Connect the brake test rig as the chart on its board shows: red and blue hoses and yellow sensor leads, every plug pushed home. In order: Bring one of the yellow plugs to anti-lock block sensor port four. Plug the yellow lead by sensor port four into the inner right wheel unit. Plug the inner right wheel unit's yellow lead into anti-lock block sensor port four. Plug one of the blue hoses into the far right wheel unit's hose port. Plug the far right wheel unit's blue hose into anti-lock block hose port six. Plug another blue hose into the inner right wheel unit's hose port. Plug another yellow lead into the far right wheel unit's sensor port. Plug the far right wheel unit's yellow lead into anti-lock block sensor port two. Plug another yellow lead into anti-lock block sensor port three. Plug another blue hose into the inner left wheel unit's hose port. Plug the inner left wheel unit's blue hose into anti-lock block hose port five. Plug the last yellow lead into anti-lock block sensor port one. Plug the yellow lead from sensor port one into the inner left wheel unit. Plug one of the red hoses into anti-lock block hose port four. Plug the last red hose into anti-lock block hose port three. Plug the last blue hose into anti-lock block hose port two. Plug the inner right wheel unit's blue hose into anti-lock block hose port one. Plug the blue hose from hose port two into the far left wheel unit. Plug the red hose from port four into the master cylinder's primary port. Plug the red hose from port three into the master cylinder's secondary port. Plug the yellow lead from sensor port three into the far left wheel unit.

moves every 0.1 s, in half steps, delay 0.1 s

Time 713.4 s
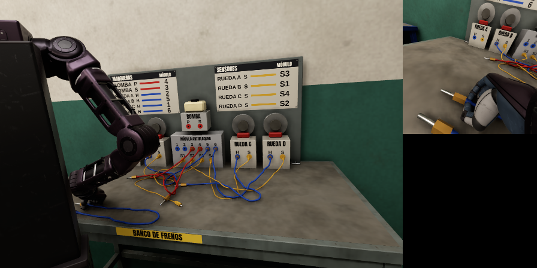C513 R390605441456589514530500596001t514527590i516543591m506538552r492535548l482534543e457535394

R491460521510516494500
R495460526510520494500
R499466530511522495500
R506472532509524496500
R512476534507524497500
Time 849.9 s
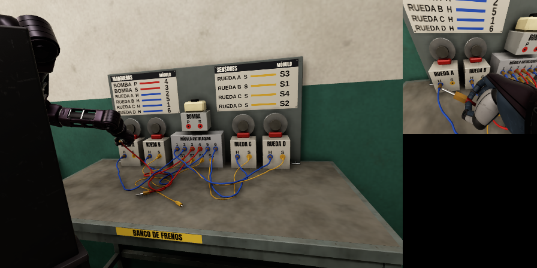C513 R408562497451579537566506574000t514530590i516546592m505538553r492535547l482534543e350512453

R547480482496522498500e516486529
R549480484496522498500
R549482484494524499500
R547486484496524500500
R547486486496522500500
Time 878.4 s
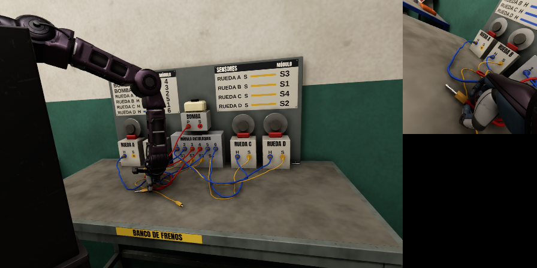C513 R442602463480598505470489595011t514523590i514556592m505536562r492534556l482533550e454497445

hold
R496500502502504500500i500501500
R497502506504508504500
R497504506502510504500
R496504504
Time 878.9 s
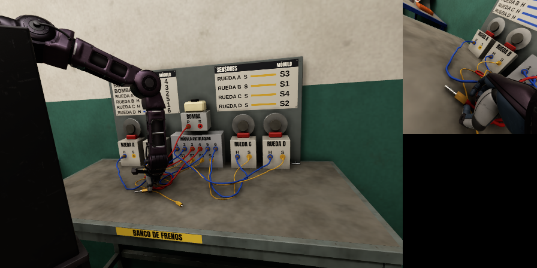C513 R441602464478597507474487596011t514523590i514556592m505536562r492534556l482533550e454498444

R496506502m500500501
R496506500
R498506500
R498504498500500500500
R496504498
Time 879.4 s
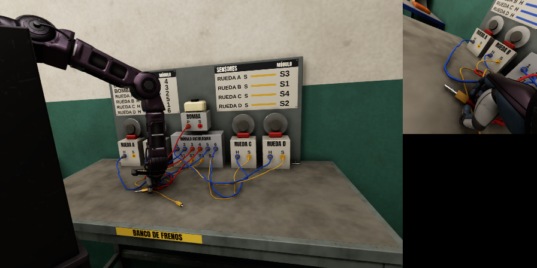C513 R441604465478597508476487596011t514523590i514556592m505536563r492534556l482533550e454499443

hold
R496502500m499500499
R498502500i500499500
hold
Rm500500499
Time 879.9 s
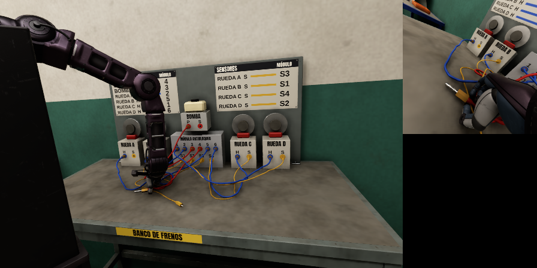C513 R441604465478597508476486596011t514523590i514556592m505537563r492534556l482533550e453500443

hold
Rt500505500i500495500
hold
Ri501495500
Ri501495500
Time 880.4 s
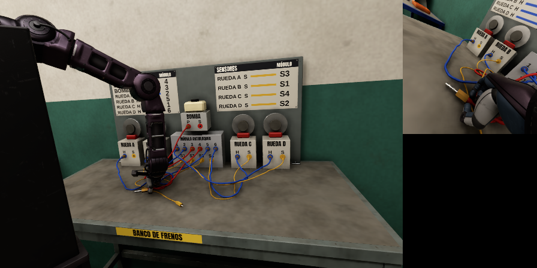C513 R441604465478597508476486596006t514526590i515552592m505537562r492534556l482533550e453500443

Rt500501500i501495500
Rt500501500i500495500
Rt500499500i500498499
Rt501505497i501493496m500500499r500500498l500500498
Rt502511494i503488492m500500497
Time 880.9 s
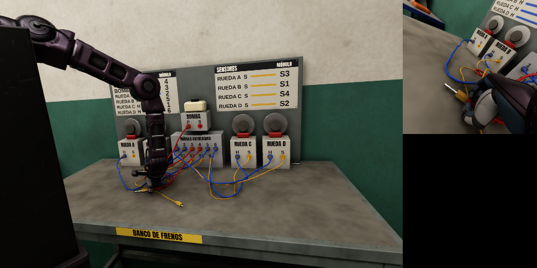C513 R441604465478597508476486596002t514528590i515548592m505537562r492534556l482533550e453500443

Rt502514493i503486492r500500497l501500498
Ri503487492m500500497l501500498
R496500498m500500497r500500498
Rt502514493i503486492r500500498l500500498
Rm500500497r500500498l500500498
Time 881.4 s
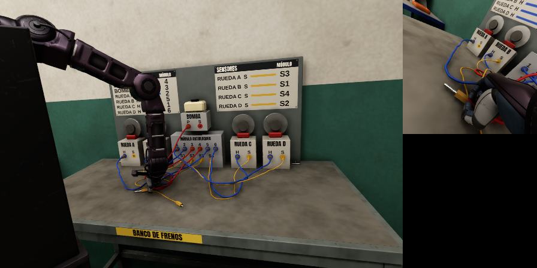C513 R441604465478597508476486596000t515529590i516546591m505538559r492534552l483533547e453500443

hold
Rt501515492i503486490r500500498l500500498
Rm500500498r500500498
hold
Rt502515492m500500498r500501498l500501498
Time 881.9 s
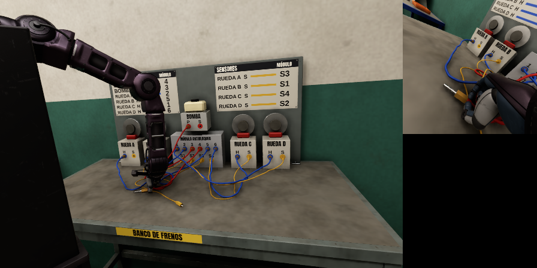C513 R441604465478597508476486596000t515529590i516545592m505538556r492534550l482533545e453500443

hold
hold
hold
R498498500m500500498r499501499l500501500
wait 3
Rr500501500
Rt501513493i502489492m500499500r500500501
Rt500506497i500497497m500498503r500498502l501499503
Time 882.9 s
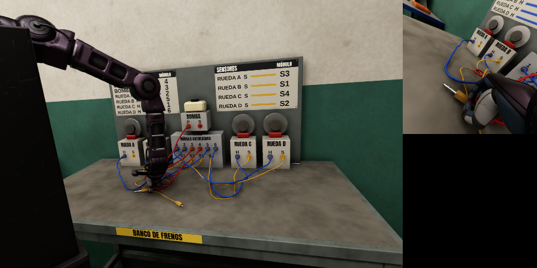C513 R442604465478597508475487596001t515529590i516545592m505539555r491536547l482535543e453500443

Rt500498499i499506499m500498506r500499504l501498505
Rt500497500i499508500m500499504r500499507l500499503
Rt500496500i499508500m500500503
R496500500t500497501m500500503l500500501
Ri500501500m500500504
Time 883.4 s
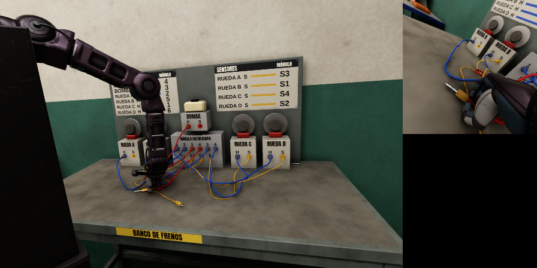C513 R442604465478597508475487596006t515527590i515552592m505537560r491534554l482534547e453500443

Rm500500504r500500501
Rm500499503l500500501
Rl500500501
R498502500494500501500l500500501
R498506500486500499500l500500501
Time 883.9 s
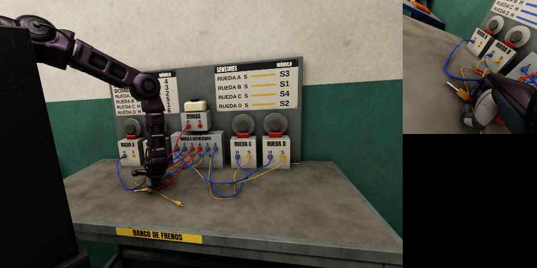C513 R441604465478597508476487596007t515525591i515554592m505536565r491534556l482534548e453500443

R496506500486500499500
R496504498
Ri499499500l500499501
Rm500500499
hold
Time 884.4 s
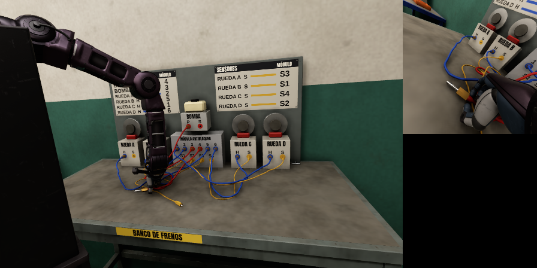C513 R442605464478598501476493597007t515525591i515554591m505536565r491534556l482533550e453499445

hold
Rt500505500i500495501m500500498
hold
Rt500504500i500497500
Rt500502500i500501500
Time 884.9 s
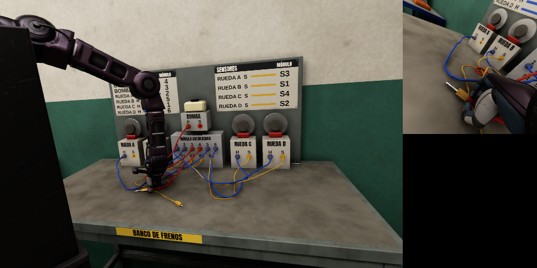C513 R441605465478598501476493597002t515529591i515551592m505536562r491534556l482533550e453499445

Rt500502500
hold
R496504498t500503500i500501500
Rt500504500
Rt500499499
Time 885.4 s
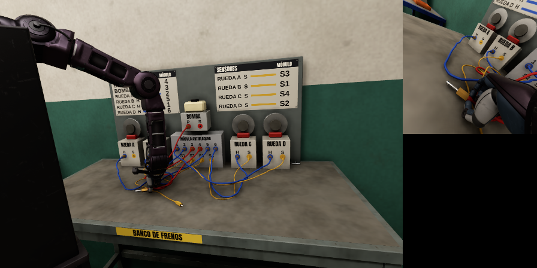C513 R442605465478598501476493597000t515531591i515552591m505536562r491534556l482533550e453499445

Rt501504497i501495498m500500499r500500499l501500499
Rt501509494i502489496m500500497r500500497l501500498
Rt502513492i503486493
Rm500500497l501500498
Ri502488494m500500497r500500498l501500498
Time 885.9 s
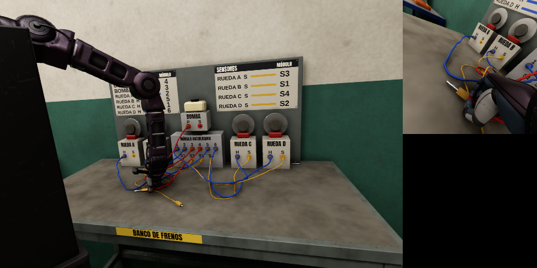C513 R442605465478598501476493597000t515533589i515550590m505537560r491534553l482533548e453499445

Rr500500498
Rm500500497r500500498l500500498
Rr500500498l500500498
hold
Rt501512493m500500497r500500498l500501498
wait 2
R492498495498498502500m500500498r500501498l500501499
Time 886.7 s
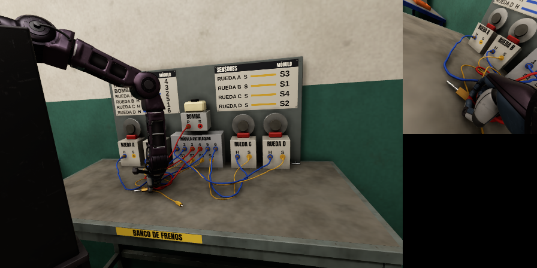C513 R442605465478598501476493597000t515533589i516550591m505539557r492534549l482533544e453499445

R490494495496498504500
R485490493497498506500
R481486492495498506500
R479486490495498508500
R479486490495496508500
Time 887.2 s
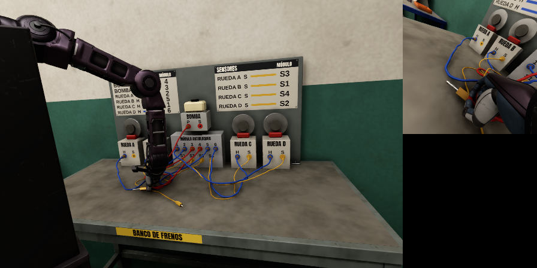C513 R440603464475597499475495597000t515533589i516550591m505539556r492535548l482534543e453497446

R479488490495496510500
R477488490495496510500
R475490488495494510500
R475492488495494510500
R475494490495494508500
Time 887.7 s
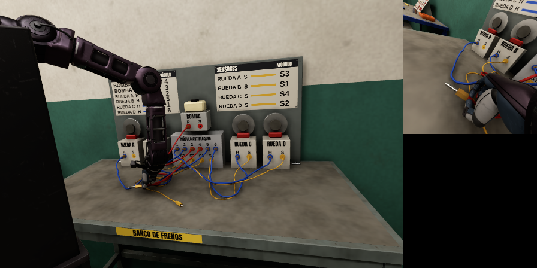C513 R436600462467594494472496596000t514533589i516550591m505539556r492535548l482534543e454495448

R479494492497496506500
R486496495t503513493i502487493m500500498r500501499l500501500
hold
hold
hold
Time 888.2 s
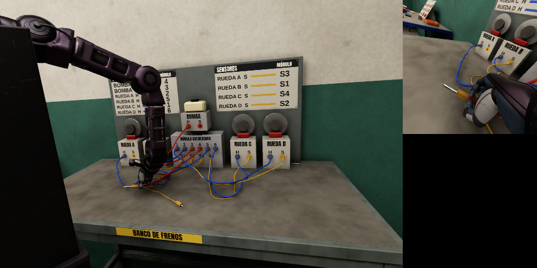C513 R433599461463592491470497595000t514533590i516550591m505539554r492535547l482535543e453494449

hold
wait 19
R496500498
R496504498502500498500
R494508499
R494510501504502496500
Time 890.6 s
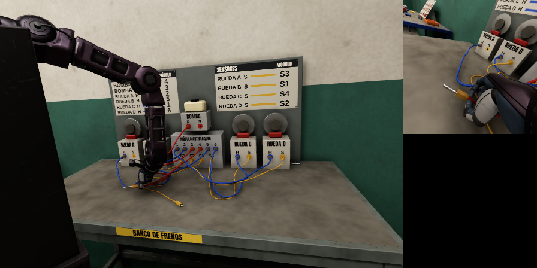C513 R433599461464593492470497595000t514533590i516550591m505539553r492536547l482535543e453495448

R494512501503502494500
R496512498503502492500
R496512496505502494500
R496512496505502494500
R496514496503502494500
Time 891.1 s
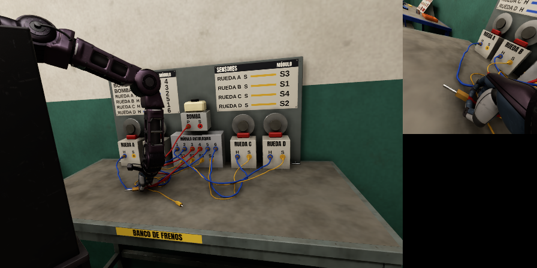C513 R433602462468595496471495596000t514533590i516550591m505539553r492536547l482535543e453497447

R494512497503502494500
R494510497503502494500
R494506497
hold
hold
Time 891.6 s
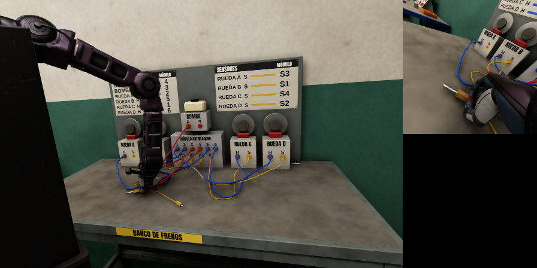C513 R433604462473596499472493596000t514533590i516550591m505539553r492536547l482535543e453499446

R496498500
hold
R496500498
hold
R498498500
hold
R496500498
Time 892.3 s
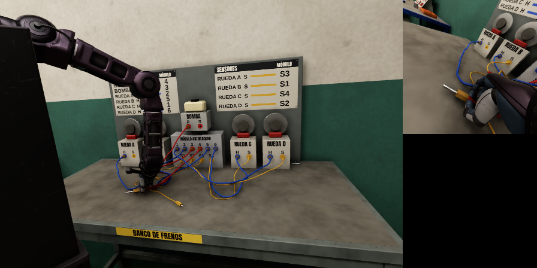C513 R434604462473596499472493596000t514533590i516550591m505539553r492536547l482535543e453498446

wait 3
Rm500499499r499501500
Rt502509494i501490494m500499501r499500501l500499501
Rt501499500i500498498m500499504r500500503l501498502
Rt500490500i498506500m500498507r500498506l501497505
Rt501488501i499508501m500500506r500499504l500499505
Rt501488501i498509501m500500505r500499503
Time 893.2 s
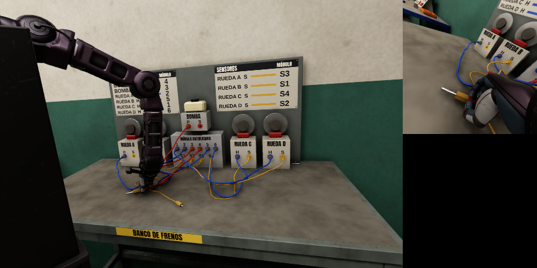C513 R433604462473596498472494596000t513531590i516550591m505537557r492535550l482533545e453498446

Rt500493500i498507500m500500503r500500503l500500502
Rt500498500r500500504
Rr500499505l500500501
Rt500501500m500500501l500500501
hold
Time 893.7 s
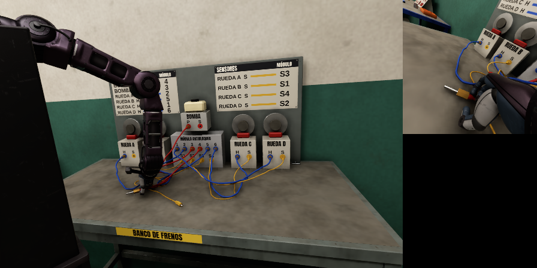C513 R433604462472596499472493596016t514520591i514560591m505537562r492534556l482533549e453499446

Ri500499500
Rr500500499
Ri500498500
Rr500500498
Ri500498501
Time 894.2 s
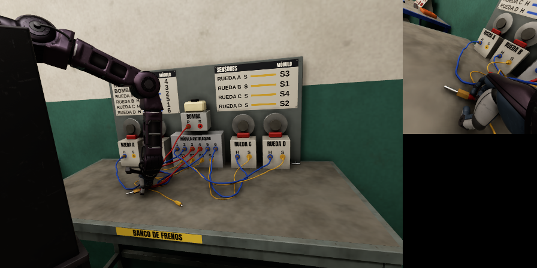C513 R433604462472596499472493596015t514521591i514559591m505537563r492534558l482533550e453499446

hold
Ri500498500r499499498
R496498498
R496494496
R494492495r500500499
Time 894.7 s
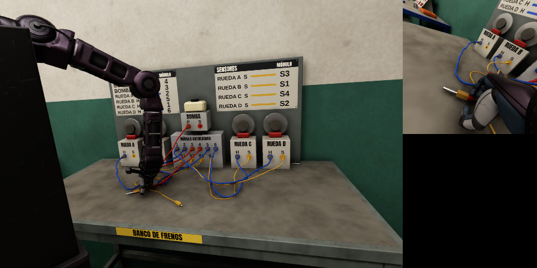C513 R433603462472596499472493596014t514521591i514557592m505537563r491533556l482533550e453498446

R494490495
R496490496
R496488498
R496488502
R498486502
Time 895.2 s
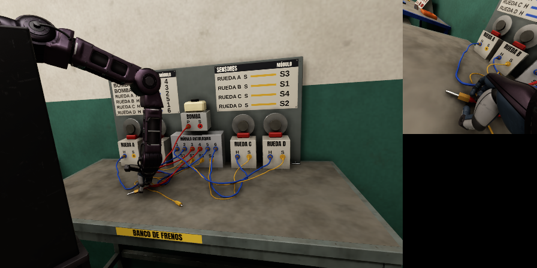C513 R433601461473596498472494596014t514521591i514557592m505537563r491533555l482533550e453496447

R498486500i500501500
R498486500
R496488500
R496488498e493492517
R496486498e490492521
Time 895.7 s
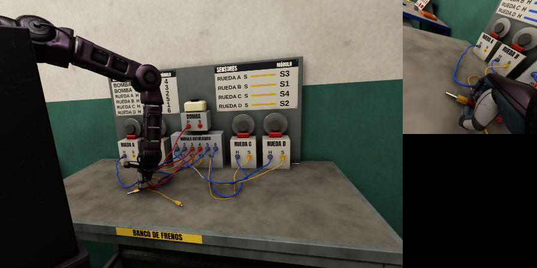C513 R433598461473596498472494596014t514521591i514558592m505537563r491533555l482533550e454493449

R498486502e490492521
R498486502e491492517
R498486500e493492517
R498486498e493492515
R498488498e495494512
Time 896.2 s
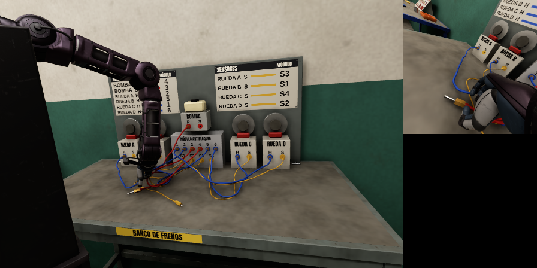C513 R433595462472596499472493596014t514521591i514558592m505537563r491533555l482533550e452491453

R498488500e495492512
R498488500e495492512
R498486500e495492510
R496486500e497490510
R498488500e497492508
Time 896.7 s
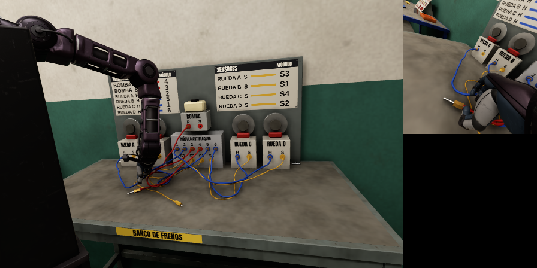C513 R433591461472596498472494596014t514521591i514558592m505537563r491533555l482533550e450489457

hold
hold
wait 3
Rt500499500i500501500
R494504501498498502500
R492508501498496504500
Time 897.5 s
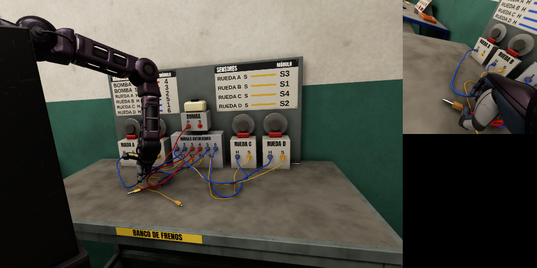C513 R433590461472596498472494596015t514520591i514558592m505537563r491533555l482533550e450488458

R490510501498496504500
R490510503496496504500
R490508503496496504500e503506492
R492508503497496506500
R492510501496496504500
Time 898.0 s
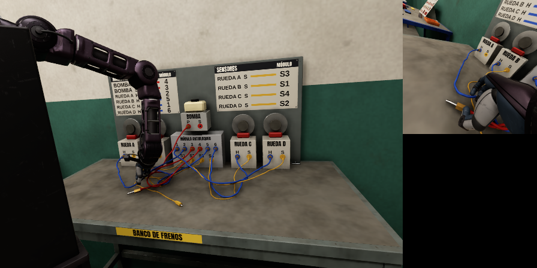C513 R431593462468595495469495595015t514520591i514559592m505537563r491533555l482533550e450490457

R492510503496496504500
R490508503496496504500
R492508503497496506500
R490510501497496506500e503512490
R490510501497496506500e503512488
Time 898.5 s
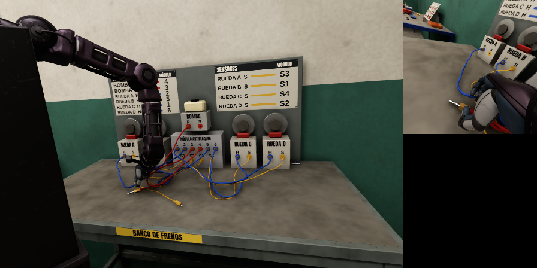C513 R429595463464593490465496594015t514520591i514559592m505537563r491533555l482533550e449492456

R492508501496496504500e501510492
R492508503498496504500e499510494
R490510503498496504500e499512494
R492510501496496504500e499514492
R494510499498498504500
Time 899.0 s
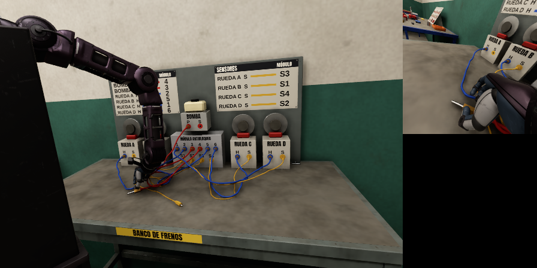C513 R428598463460591487462497593015t514520591i514559592m505537563r491533555l482533550e450495454

R498512498
R498512498500500502500
R498512498
R496510500
R496512500e501512488
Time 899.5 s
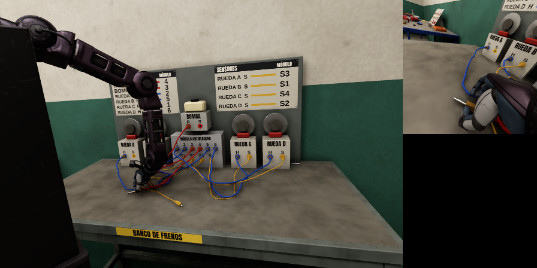C513 R427601463458590486462497592015t514520591i514559592m505537563r491533555l482533550e449498452

R498512500r500501500e503512486
R500510500e501512486
R498508500r500501501l501500500e499510490
Re501508492
R496502500
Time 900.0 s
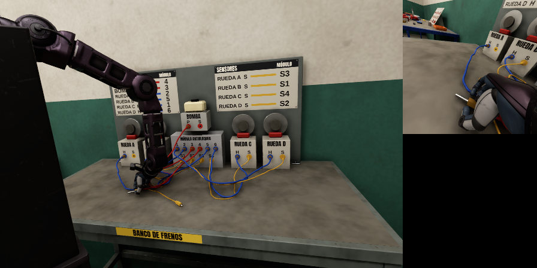C513 R427604463458590486462497592015t514520591i514559592m505537563r491534556l482533550e449501449

hold
Rr501500500
hold
R498500500r500499500
R500500500498502500500
R502502500
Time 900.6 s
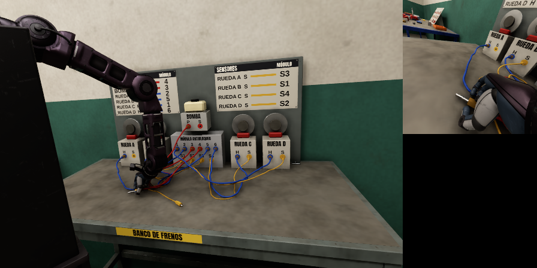C513 R427604463458590486462497592015t514520591i514559592m505537563r492534556l483533550e450501448

R506502501500504500500
R508502503500504500500r500500499e505504488
R510502503500504500500
R510502503500504500500
R510502503500506500500
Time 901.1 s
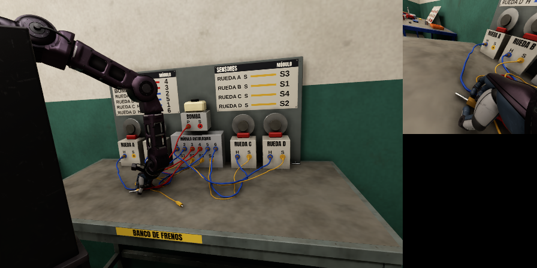C513 R429604464458590487465497593015t514520591i514559592m505537562r492533555l483533550e450501447

R510502505l499501500
R512502505498506500500
R496500498500500500500
R490500497500500500500
R492500499
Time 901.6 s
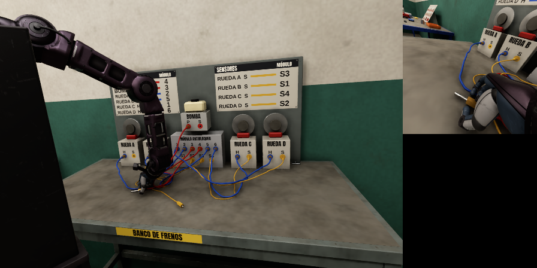C513 R431604464458590488467497594015t514520591i514559592m505537562r492533555l482533550e450502446

Rl500499500
Rm499500502
Rl501499500
hold
R496502500500502498500i499499500
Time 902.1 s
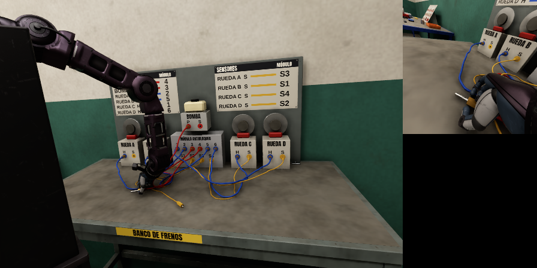C513 R431604464457590488468497595015t514520591i514559592m505536562r492533555l482533550e451501447

R494502499501504494500l500500501
R492500499503508490500
R490500499503508488500r500501501
R488498499505508486500
R490498499505508486500
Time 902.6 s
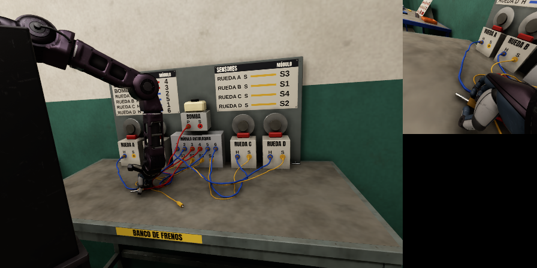C513 R430604464463593492472497596015t514520591i514558592m504536563r492534555l482533551e451500447

R490500497503506490500i499500499m501501501l500500499
R490502497501504492500m501500500
R492504497
R496504498i499501500m500500499
hold
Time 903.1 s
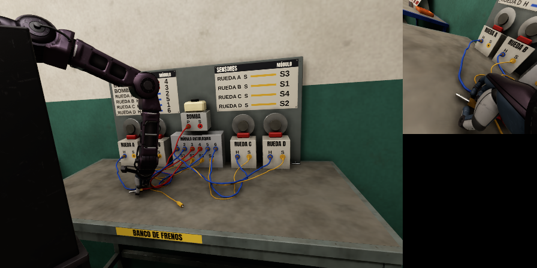C513 R428605464470595495476497597015t514520591i514558591m505536563r492534556l482533550e452499447

hold
Ri499500501
hold
hold
hold
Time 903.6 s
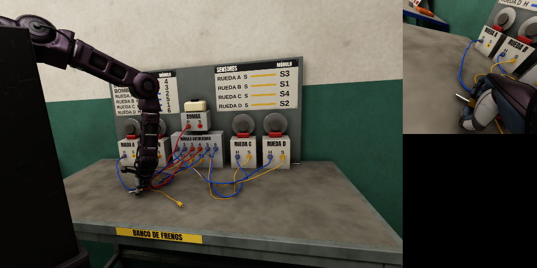C513 R428605464470595495476497597015t514520591i514559591m505537562r492534556l482533550e452499447

Rm500500501
hold
hold
hold
hold
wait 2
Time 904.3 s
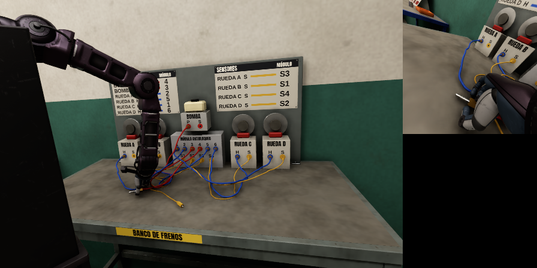C513 R428605464470595496476497597015t514520591i514559591m505537562r492534556l482533550e452499447

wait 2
R494502499
R490502499500498502500
R488502497498496502500m500500501
R486502497498496502500
R484502497498496502500
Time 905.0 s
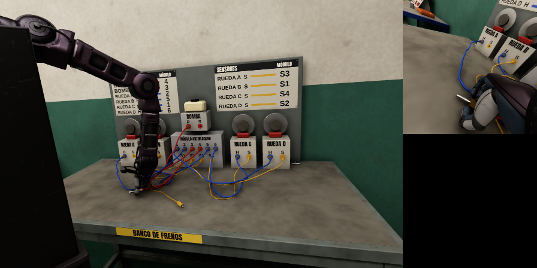C513 R428605463469595495475497597015t514520591i514559591m505537562r492534556l482533550e452499447

R484502495498496502500
R483502493498494502500
R483502493
R486502495498496502500i500499501
Rr500499500
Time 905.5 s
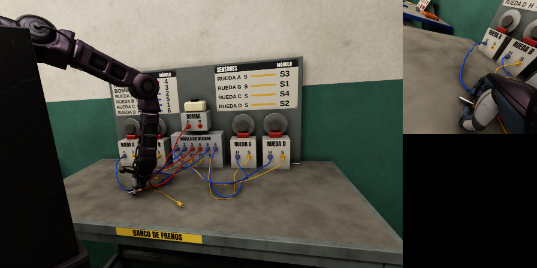C513 R425605463468595493471497596015t514520591i514559592m505536562r492534556l482533550e452499447

Ri500499500
hold
hold
Rr500500499
hold
